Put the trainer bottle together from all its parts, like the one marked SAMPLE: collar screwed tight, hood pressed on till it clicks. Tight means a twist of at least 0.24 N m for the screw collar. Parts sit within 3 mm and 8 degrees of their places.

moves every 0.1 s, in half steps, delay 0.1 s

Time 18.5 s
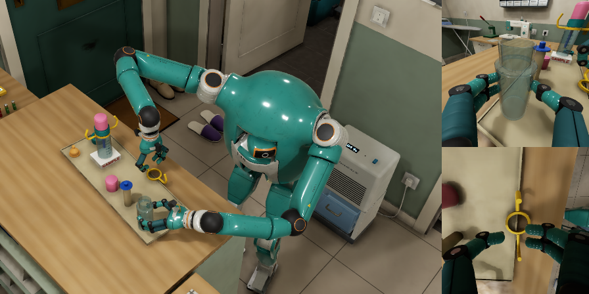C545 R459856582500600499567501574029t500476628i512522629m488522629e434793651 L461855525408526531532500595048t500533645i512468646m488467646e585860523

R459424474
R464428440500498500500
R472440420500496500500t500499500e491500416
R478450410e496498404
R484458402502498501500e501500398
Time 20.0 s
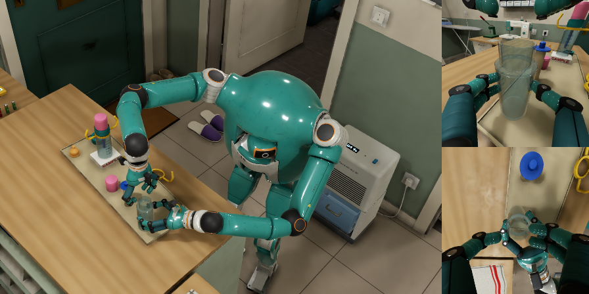C545 R457835524500600501562499579040t500471630i512528631m488528631e447792596 L461856525408526531532500595048t500533645i512468646m488467646e585860523

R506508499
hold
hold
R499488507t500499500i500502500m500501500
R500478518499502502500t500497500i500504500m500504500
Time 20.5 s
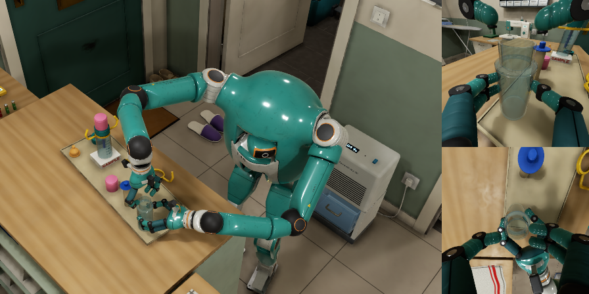C545 R459836524500600500562500579040t500471630i512528631m488528631e447793596 L461856525408526531532500595048t500533645i512468646m488467646e585860523

R504468542497504503500t500496501i500505501m500505501
R508468566496506505500t500497500i500503500m500503500
R509480587495506503500t500494505i500506505m500506505
R511502597495508503500i500505506m500505506e465490587
R510522598496508505500t500493510i500507510m500507510e468496593
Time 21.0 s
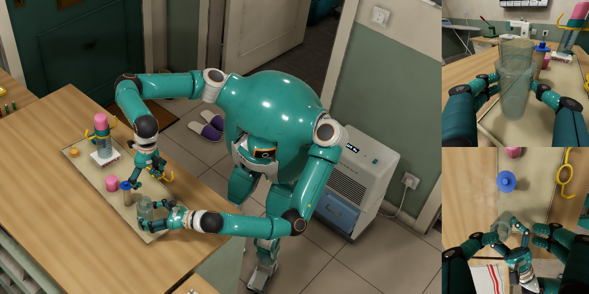C545 R461830543496600496566506575055t500464633i512536635m488536635e439789613 L461856525408526531532500595048t500533645i512468646m488467646e585860523

R510538596496508505500t500497505i500502504m500502504e474502592
R510550588497508503500t500494508i500504507m500504507
R510556586497508503500i500503505m500504505
R510560583496508502500i500503504m500503504
R510562583495508503500
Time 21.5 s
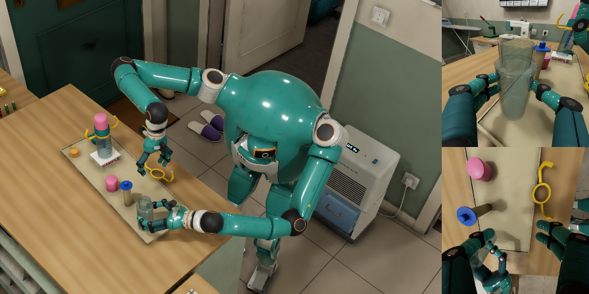C545 R463841564491599492570512570069t500456643i512542644m488542644e434790632 L461856525408526531532500595048t500533645i512468646m488467646e585860523

R510558580495508503500
R510550573497506503500
R507536558499504502500
R506522541499504502500
R504510521
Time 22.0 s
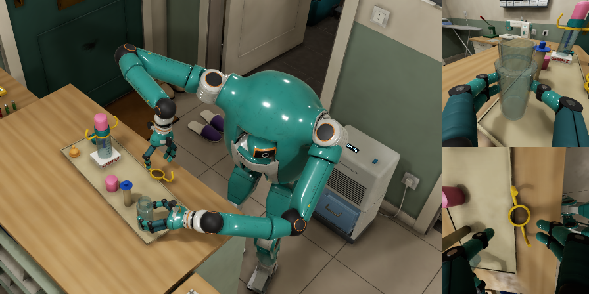C545 R466854583487598488573517566069t500456644i512543645m488542644e435791652 L461856525408526531532500595048t500533645i512468646m488467646e585860523

hold
R498502499
hold
R498502499t500501499
R498512496t500504500i500497500m500497500
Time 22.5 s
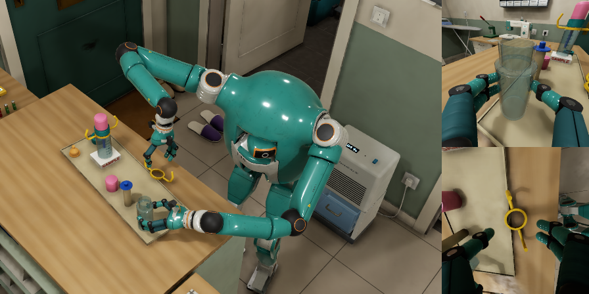C545 R466855585487598489574518565069t500456644i512543645m488542644e435790655 L461856525408526531532500595048t500533645i512468646m488467646e585860523

R496528492t500502497i500498497m500498497
R493546489t500503500i500497500m500497500
R493556489t500507499i500495499m500495499
R494550492t500499499i500501499m500501499
R497538495
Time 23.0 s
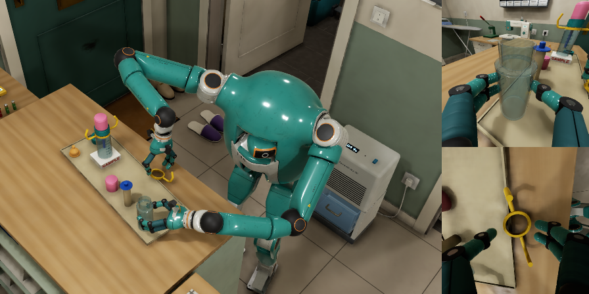C545 R465865583487599489574517565059t500462642i512538643m488538643e434794652 L461856525408526531532500595048t500533645i512468646m488467646e585860523

R495526496
R497518497
R498510499
hold
hold
R497516497t500502497i500496494m500496494
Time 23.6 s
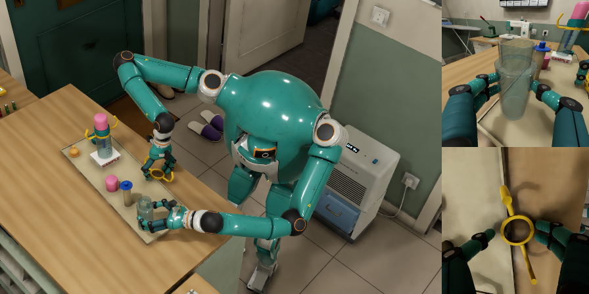C545 R464870582487598489574517565065t500458641i512540642m488540642e433797650 L461856525408526531532501595048t500533645i512468646m488467646e585860523

R497526497498500499500t500508492i500488489m500488489e501506496
R495524496t500512489e500502497
Ri500495495m500496495
Rt500506498i500502500m500503500
Rt500500504i500498498m500498498
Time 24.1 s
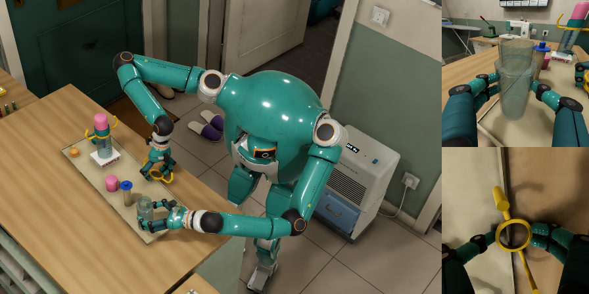C545 R464873581487599488574517565046t500467631i512530631m488530631e433797650 L461856525408526531532500595048t500533645i512468646m488467646e585859523

Rt500501503i500495498m500495498
Rt500505500i500492497m500491497
R502496501t500506497i500493498
R502486501t500506496i500495499m500495499
R498474499t500505495i500498500m500498500
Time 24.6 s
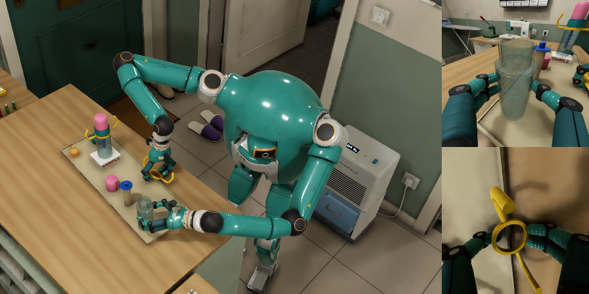C545 R464873582487598488574517565035t500472631i512524628m488524629e433797650 L461856525408526531532500595048t500533645i512468646m488467646e585860523

R495468496503500500500t500497499i500505502m500505502
R486468489509500492500
R476470478515500484500i500505502
R476474475515500481500t500498501
R481480479513500484500
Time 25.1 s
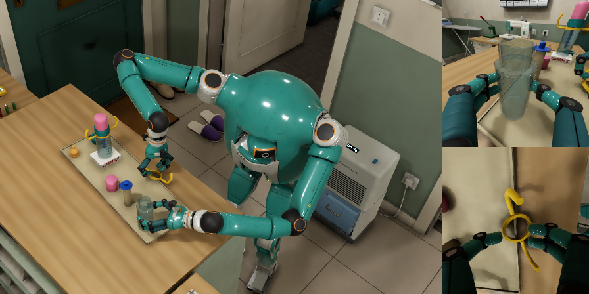C545 R461865580493600494575509566038t500472629i512527630m488527630e433795649 L461856525408526531532500595048t500533645i512468646m488467646e585859523

R489490491
hold
R500500500500500500500
hold
R500500500
R505496507495500503500
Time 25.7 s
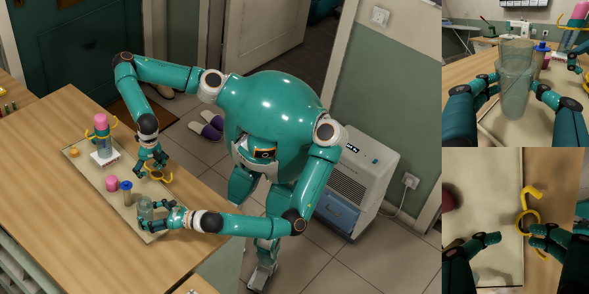C545 R459862577500600500575500566040t500471630i512528631m488527630e433795646 L461856525408526531532500595048t500533645i512468646m488467646e585859523

R511492514489500507500
R519486524482500509500
R524482530478500511500
R523484526481500510500
R516488518487508507500
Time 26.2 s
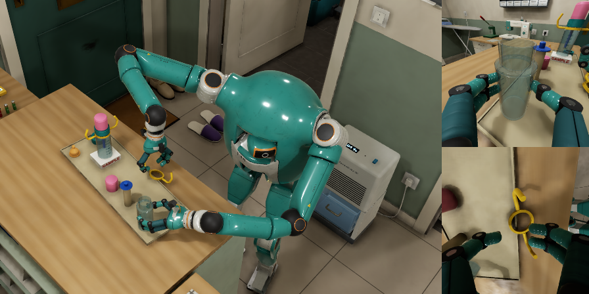C545 R463859581493599488574513566040t500471630i512528631m488527630e435792655 L461856525408526531532500595048t500533645i512468646m488467646e585860523

R508494509490544497500
R503498503489582486500
R500500500491600480500
R499500502491606480500
R500500500491608480500
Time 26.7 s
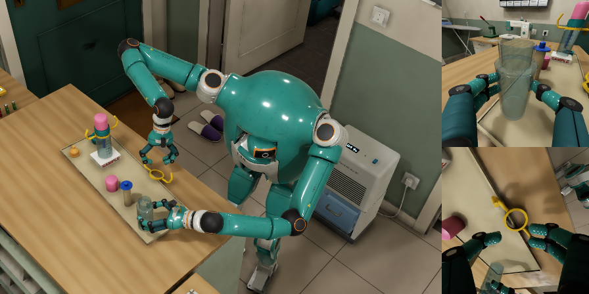C545 R465857584490598482599512510040t500471630i512528631m488527630e437790660 L461856525408526531532500595048t500533645i512468646m488467646e585860523

R500500500489606478500
R498502499489606478500
R498502499491606480500
R500500500491606480500
R500500500491598482500
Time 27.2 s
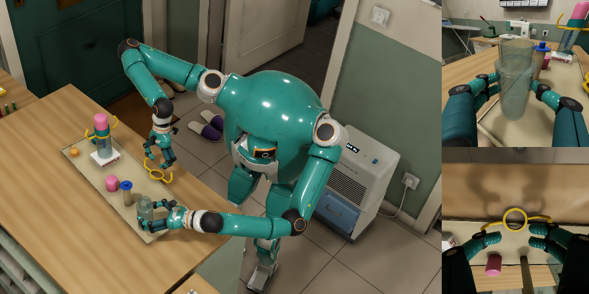C545 R465858584490598482570494429040t500471630i512528631m488527630e436790660 L461856525408526531532500595048t500533645i512468646m488467646e585860523

R500500500493562489500
R500500500498522496500
hold
R500500500500500500500
hold
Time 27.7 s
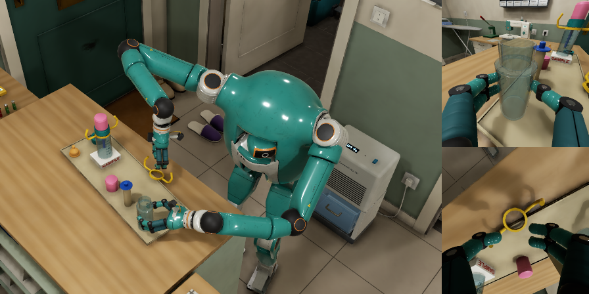C545 R465857584489598482529485405040t500471630i512528631m488527630e436790660 L461856525408526531532500595048t500533645i512468646m488467646e585860523

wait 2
Rt500495506i500505505m500505505
Rt500484513i500520514m500520514
Rt500468516i500536516m500536516
Rt500464511i500539510m500539510
hold
Rt500487500
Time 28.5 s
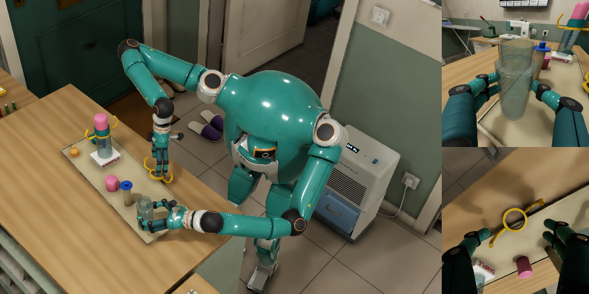C545 R465857584489598482529485405114t500436647i512567647m488567647e436790660 L461856525408526531532500595048t500533645i512468646m488467646e585860523

Rt500493498i500503499m500504499
Ri500501500m500501500
R498502499t500502499i500496500m500496500
R498508499t500505500i500495500m500494500
R498514499t500509500i500492500m500491500
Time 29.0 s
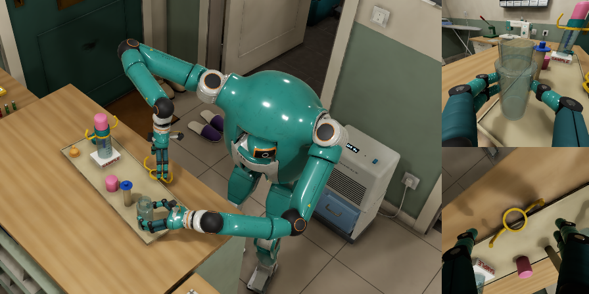C545 R465858584489598482529485405126t500427646i512573647m488573647e436790660 L461856525408526531532500595048t500533645i512468646m488467646e585859523

R498518499t500511500i500489500m500488500
R500518497500502500500t500509500i500489500m500488500
R500518497t500507500i500489500m500489500
R498518499t500505500i500489500m500488500
R497518497t500505500i500489500m500488500
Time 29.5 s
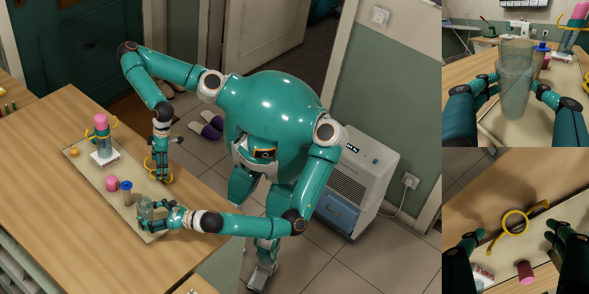C545 R465862583489598482528486405099t500441646i512557647m488556647e436792658 L461856525408526531532500595048t500533645i512468646m488467646e585860523

R497520497t500506500i500489500m500488500
R497522497t500507500i500489500m500495500
R498522496t500508500i500496500m500495500
R498520496t500509500i500495500m500496500
R498516496t500509500
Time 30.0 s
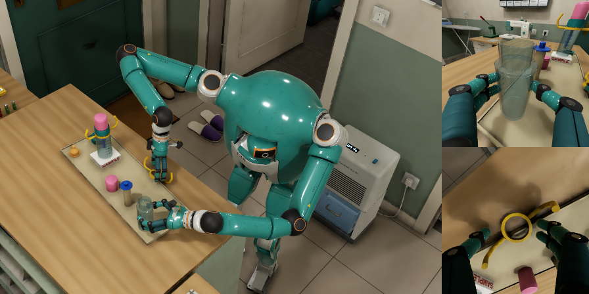C545 R464867583489598482528486405076t500450646i512542647m488543647e435794657 L461856525408526531532500595048t500533645i512468646m488467646e585859523

Rt500504500i500494500m500495500
R498508499t500515498i500486498m500487498
R498508499t500526495i500479496m500480496
Rt500523496i500482497m500485497
Rt500494501i500508501m500509501
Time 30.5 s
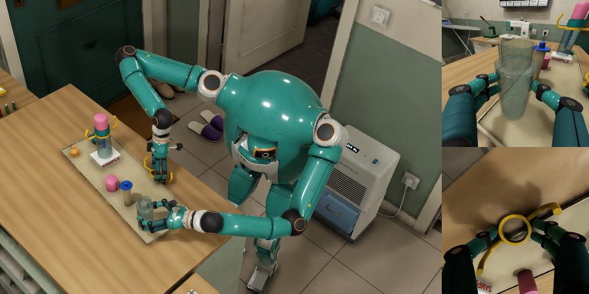C545 R464869582489598482528485405050t500465644i512532645m488531645e434795656 L461856525408526531532500595048t500533645i512468646m488467646e585860523

Rt500492502i500511502m500511502
Rt500491502i500512502m500512502
Rt500490502i500508501m500505501
Rt500490501i500508500m500500499
R499506502500504500500t500490501i500508500m500498499
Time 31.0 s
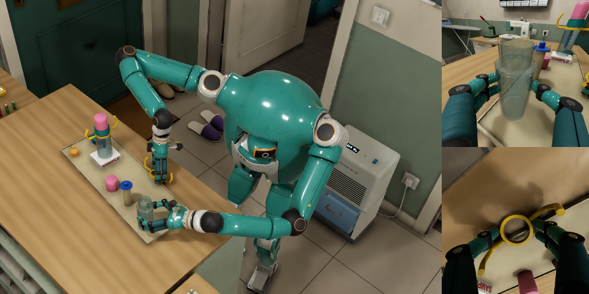C545 R464869582489598482529486405059t500463645i512537647m488542647e434795656 L461856525408526531532500595048t500533645i512468646m488467646e585860523

R502504501502508501500t500489501i500508500
R503504503m500499500
R503506503500504500500t500491500i500507500e498516496
Rt500499500i500499500m500496500e497516503
R500508503500502500500t500510500i500492500m500495500
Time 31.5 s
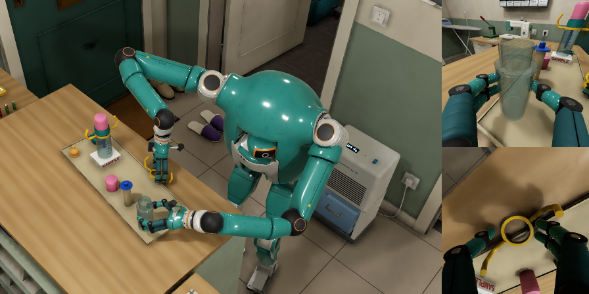C545 R465869583487598484526487404067t500457646i512541647m488540646e434797655 L461856525408526531532500595048t500533645i512468646m488467646e585859523

Rt500511500i500489500m500495500
Rt500506500i500495500m500495500
Rt500505500i500495500m500495500
Rt500501500i500499500m500499500
Rt500505499i500497499m500498499
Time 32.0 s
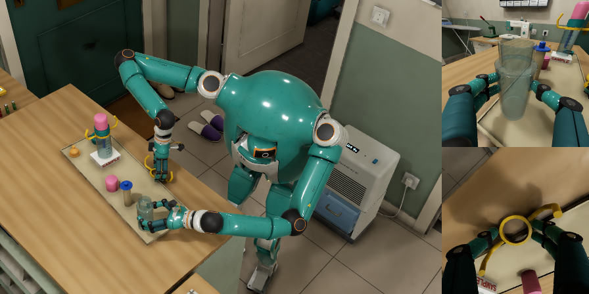C545 R465869583487598485525488404054t500462646i512534647m488534647e434798655 L461856525408526531532500595048t500533645i512468646m488467646e585860523

Rt500509498i500495499m500496499
Rt500511498i500493499m500494499
hold
Rt500509499i500494499m500494499
Ri500494499
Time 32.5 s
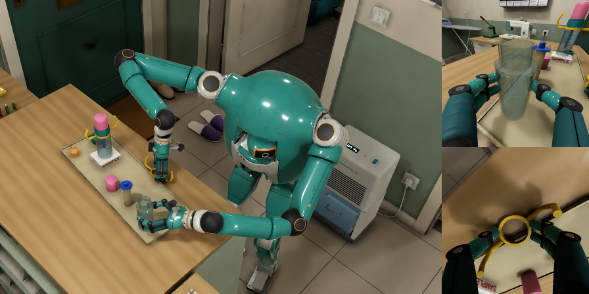C545 R465869583487598484525488404049t500465645i512530646m488531646e434798655 L461856525408526531532500595048t500533645i512468646m488467646e585860523

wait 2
R500494497
R498484496
R488478490504500493500
R480476484513500484500
R473478476518500478500
R472482472519500474500
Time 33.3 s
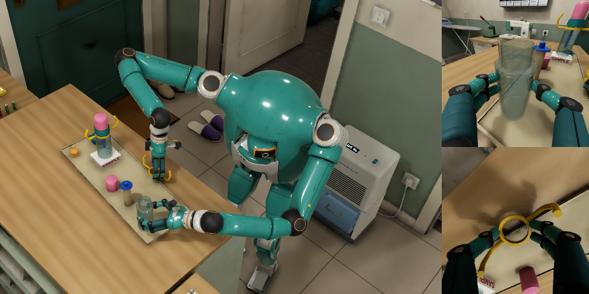C545 R462865581495599490524491403048t500465645i512530646m488531646e433797653 L461856525408526531532500595048t500533645i512468646m488467646e585860523

R472486474517500475500
R476488478514498480500
R486492489507498488500
R495498496503500497500
hold
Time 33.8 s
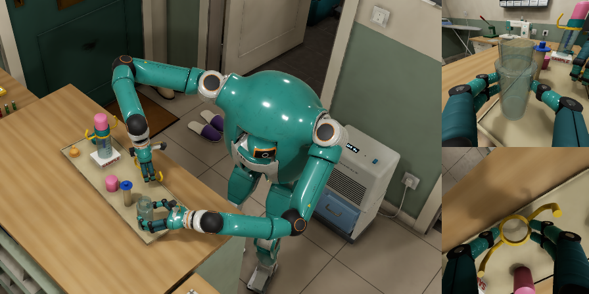C545 R457861576512599502524499403048t500465645i512530646m488531646e432800648 L461856525408526531532500595048t500533645i512468646m488467646e585860523

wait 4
R498502499
hold
hold
hold
R499490494
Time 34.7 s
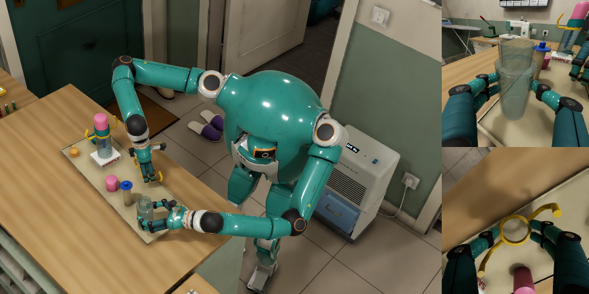C545 R457862576512599502523499403048t500465645i512530646m488531646e432800647 L461856525408526531532500595048t500533645i512468646m488467646e585860523

R499476486
R497458469500502500500
R495444455500504500500
R496436442
R497432433502504501500
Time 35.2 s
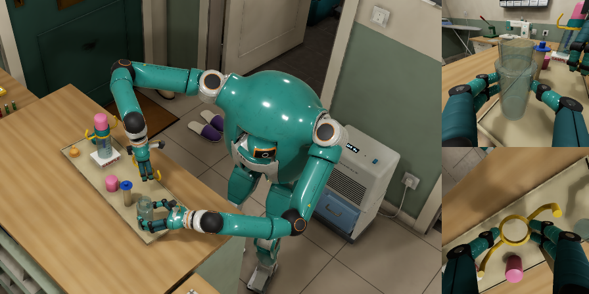C545 R456852569512599501522499402048t500465645i512530646m488531646e432800642 L461856525408526531532500595048t500533645i512468646m488467646e585860523

R498432426502504501500
R498436423500504500500e513486420
R499442422500504500500e520478418
R502446419499504502500e525480415
R505456414499504502500e533470416
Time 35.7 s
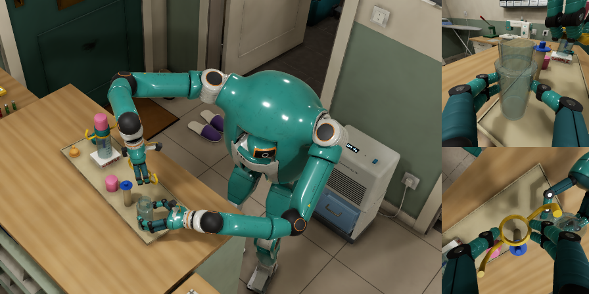C545 R456834549513599502518500402048t500465645i512530646m488531646e435798620 L461856525408526531532500595048t500533645i512468646m488467646e585860523

R508470408499504502500e539474418
R510488412499504502500e540486422
R512508422e540496429
R508520442499502502500
R505518465
